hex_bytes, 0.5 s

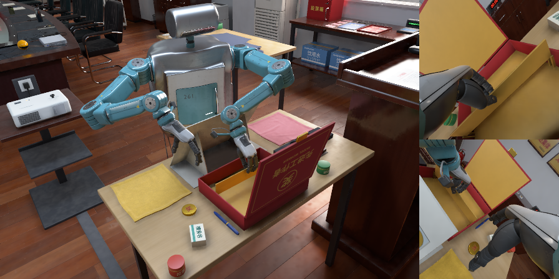R -115 650 933, 0 100 0, 80 0 -60, 96, tips 15 -12 123, 21 106 124, 4 106 125. L 114 764 987, 7 100 -1, -57 5 82, 0, tips 15 -40 124, 21 -54 125, 4 -54 125. Base. Camera 854, -3 53 85, 100 5 0

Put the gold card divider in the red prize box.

8008008008008008000008008008008008008008008008007FD8008498017C5804FFF8117F37F4800800800800800800800800800
